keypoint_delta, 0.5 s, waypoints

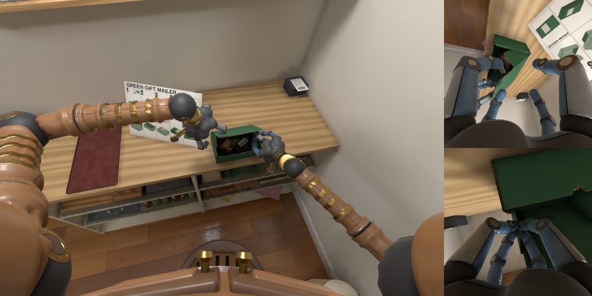R 182 803 579, -37 40 84, -61 -79 11, 5, tips 0 -12 177, 12 1 177, 1 14 177, -12 0 177. L -61 667 517, 19 90 40, -97 11 22, 90, tips 0 55 179, 55 0 179, 0 -55 179, -55 0 179. Base. Head 1 57. Camera 923, 0 84 54, 100 0 0

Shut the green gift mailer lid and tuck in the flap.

R501501500495495501502503500t501507496i489493493m494487492r508506496 L618477584472500482444542412t500500500i500500500m500500500r500500500 B500500500
